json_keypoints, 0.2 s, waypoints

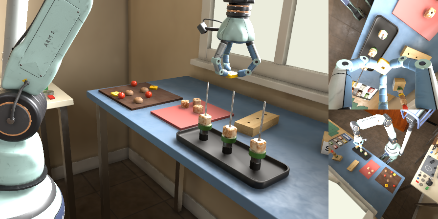R 498 -23 212, -1 1 -100, 94 35 -1, 32, tips 0 -23 132, 21 11 132, -22 12 132. Base. Camera 108 -740 405, 26 90 -35, 96 -27 3
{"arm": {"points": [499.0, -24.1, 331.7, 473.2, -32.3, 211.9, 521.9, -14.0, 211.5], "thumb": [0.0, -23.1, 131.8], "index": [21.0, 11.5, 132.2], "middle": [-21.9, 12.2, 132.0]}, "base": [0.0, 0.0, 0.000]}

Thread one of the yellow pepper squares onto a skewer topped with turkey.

{"arm": {"points": [509.7, -78.2, 332.7, 490.8, -84.7, 212.9, 525.9, -71.9, 212.5], "thumb": [0.0, -21.1, 130.7], "index": [10.2, 9.2, 126.2], "middle": [-10.8, 9.1, 126.0]}, "base": [0.1, 0.0, 0.000]}
